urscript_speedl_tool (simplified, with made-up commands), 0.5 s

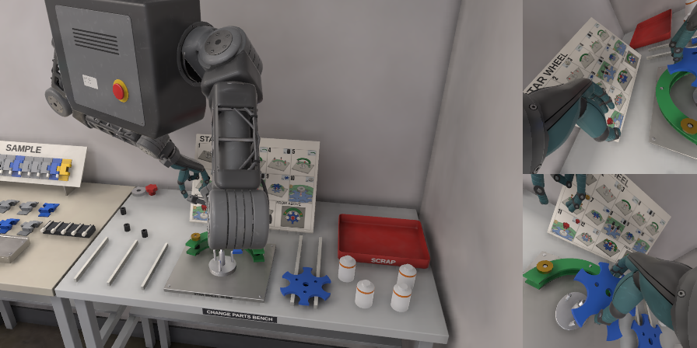R -75 753 1033, -1 100 0, 41 0 91, 81, tips 15 -1 125, 23 96 125, 7 95 125, -10 43 55. L -214 719 1215, 0 100 0, -84 0 -54, 40, tips 15 -19 124, 24 -74 125, 7 -74 125, -10 -41 66. Base. Camera 860, 0 48 88, 100 0 0

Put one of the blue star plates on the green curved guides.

right: speedl(in_tool([0.053, -0.049, 0.014, -0.01, 0.01, 0.48]), a=5)
right: rq_move(78)
right: set_thumb([0.000, 0.000, 0.000])
right: set_index([0.000, 0.000, 0.000])
right: set_middle([0.000, 0.000, 0.000])
right: set_ring([0.000, 0.000, 0.000])
left: speedl(in_tool([0.000, 0.000, 0.000, 0.00, 0.00, 0.00]), a=5)
left: rq_move(150)
left: set_thumb([0.000, 0.000, 0.000])
left: set_index([0.000, 0.000, 0.000])
left: set_middle([0.000, 0.000, 0.000])
left: set_ring([0.000, 0.000, 0.000])
set_base([0.000, 0.000, 0.000])
